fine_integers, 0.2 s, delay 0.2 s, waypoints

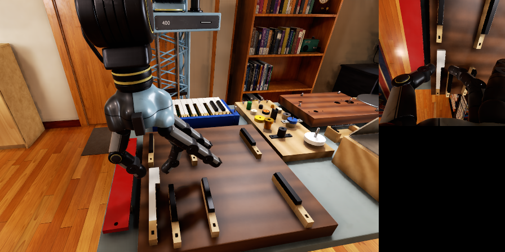R 821 -321 54, 2 8 -100, 25 96 8, 29, tips 0 -27 175, 30 123 159, 0 25 178, -30 125 157. Camera 1136 -387 337, -78 37 -51, 42 91 1
82077,-32064,5376,4008,31065,1296,2860,0,-2687,17548,3034,12296,15862,0,2504,17759,-3034,12493,15680

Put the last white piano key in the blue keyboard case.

81814,-32161,4576,4160,31064,1345,2871,0,-2733,17561,3034,12502,15666,0,2429,17754,-3034,12417,15683
